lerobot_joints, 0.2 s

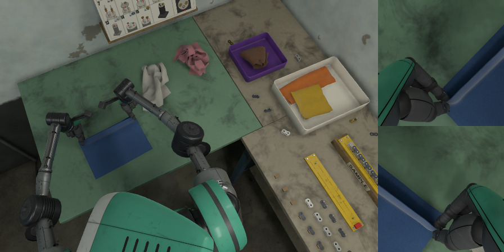R joints 68 10 -62 41 55 -78 18, 593 -116 854, -49 -7 -87, 86 12 -50, 0, tips 11 38 125, 18 47 124, 6 44 65, -10 42 58, -21 41 53. L joints 64 13 -58 47 50 -81 20, 581 118 853, -50 7 -86, -86 11 50, 0, tips 12 -39 126, 18 -49 125, 7 -44 66, -10 -42 58, -21 -41 53. Torso joints 312. Base. Camera -13 -105 2042, 35 -17 -92, -44 -90 0
{"right_j1.pos": 68.1, "right_j2.pos": 10.4, "right_j3.pos": -62.2, "right_j4.pos": 40.7, "right_j5.pos": 54.8, "right_j6.pos": -78.1, "right_j7.pos": 18.0, "right_grip.pos": 0, "right_thumb_x.pos": 11.4, "right_thumb_y.pos": 38.2, "right_thumb_z.pos": 124.9, "right_index_x.pos": 17.7, "right_index_y.pos": 47.1, "right_index_z.pos": 124.3, "right_middle_x.pos": 6.5, "right_middle_y.pos": 43.9, "right_middle_z.pos": 65.4, "right_ring_x.pos": -9.7, "right_ring_y.pos": 42.1, "right_ring_z.pos": 58.2, "right_little_x.pos": -21.4, "right_little_y.pos": 40.7, "right_little_z.pos": 52.6, "left_j1.pos": 64.5, "left_j2.pos": 12.6, "left_j3.pos": -57.8, "left_j4.pos": 47.5, "left_j5.pos": 50.4, "left_j6.pos": -81.3, "left_j7.pos": 20.1, "left_grip.pos": 0, "left_thumb_x.pos": 11.8, "left_thumb_y.pos": -38.8, "left_thumb_z.pos": 125.6, "left_index_x.pos": 18.3, "left_index_y.pos": -49.5, "left_index_z.pos": 125.2, "left_middle_x.pos": 6.7, "left_middle_y.pos": -44.5, "left_middle_z.pos": 65.6, "left_ring_x.pos": -9.8, "left_ring_y.pos": -41.9, "left_ring_z.pos": 58.0, "left_little_x.pos": -21.3, "left_little_y.pos": -40.9, "left_little_z.pos": 52.7, "t1.pos": 311.5, "forward.pos": 0.0, "left.pos": 0.0, "turn_left.pos": 0.0}

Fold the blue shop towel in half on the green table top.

{"right_j1.pos": 68.8, "right_j2.pos": 8.1, "right_j3.pos": -62.2, "right_j4.pos": 35.7, "right_j5.pos": 54.7, "right_j6.pos": -76.3, "right_j7.pos": 15.9, "right_grip.pos": 0, "right_thumb_x.pos": 15.4, "right_thumb_y.pos": 46.6, "right_thumb_z.pos": 122.8, "right_index_x.pos": 18.4, "right_index_y.pos": 41.7, "right_index_z.pos": 122.3, "right_middle_x.pos": 6.5, "right_middle_y.pos": 43.9, "right_middle_z.pos": 66.4, "right_ring_x.pos": -9.7, "right_ring_y.pos": 42.1, "right_ring_z.pos": 59.1, "right_little_x.pos": -21.0, "right_little_y.pos": 40.4, "right_little_z.pos": 52.9, "left_j1.pos": 65.0, "left_j2.pos": 11.1, "left_j3.pos": -57.9, "left_j4.pos": 44.0, "left_j5.pos": 50.1, "left_j6.pos": -79.7, "left_j7.pos": 18.7, "left_grip.pos": 0, "left_thumb_x.pos": 15.7, "left_thumb_y.pos": -49.7, "left_thumb_z.pos": 122.6, "left_index_x.pos": 18.8, "left_index_y.pos": -42.6, "left_index_z.pos": 122.8, "left_middle_x.pos": 6.7, "left_middle_y.pos": -44.5, "left_middle_z.pos": 65.7, "left_ring_x.pos": -9.9, "left_ring_y.pos": -41.6, "left_ring_z.pos": 58.6, "left_little_x.pos": -21.3, "left_little_y.pos": -41.0, "left_little_z.pos": 53.6, "t1.pos": 311.5, "forward.pos": 0.0, "left.pos": 0.0, "turn_left.pos": 0.0}
